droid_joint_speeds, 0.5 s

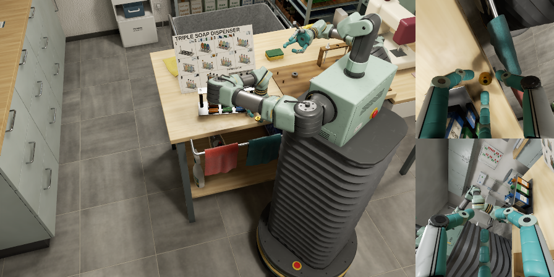R joints 42 61 -45 76 -46 97 -122, 480 -289 252, 5 100 5, -3 5 -100, 44, tips 0 -30 146, 26 15 146, -26 15 146. L joints 83 14 -107 106 -128 88 -136, 407 6 26, 0 0 -100, -90 44 0, 46, tips 0 31 147, 27 -15 146, -27 -15 146. Torso joints 436. Base. Camera -363 997 1231, 51 -44 -74, -68 -73 -4

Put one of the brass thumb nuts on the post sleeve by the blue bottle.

[0.00, 0.00, 0.00, 0.00, 0.00, 0.00, 0.00, 0.69, 0.000, 0.000, 0.000, 0.000, 0.000, 0.000, 0.000, 0.000, 0.000, -0.02, 0.00, -0.01, -0.01, -0.01, -0.02, 0.00, 0.68, 0.000, -0.004, 0.000, -0.004, 0.000, 0.002, 0.004, 0.000, 0.002, 0.000, 0.000, 0.000, 0.000]
